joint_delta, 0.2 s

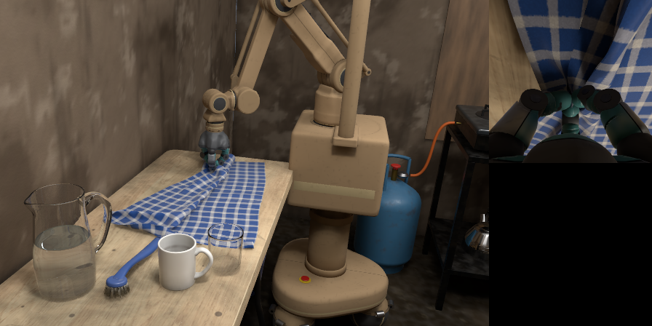R joints -38 47 161 -1 89 -120, 409 292 35, 2 -1 -100, -93 37 -3, 2, tips 0 -10 113, 11 6 114, -10 6 114. Torso joints 64. Camera -14 1713 592, 20 -91 -35, -97 -23 4

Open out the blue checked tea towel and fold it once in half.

R500474480500500500498t500505496i487492487m513493487
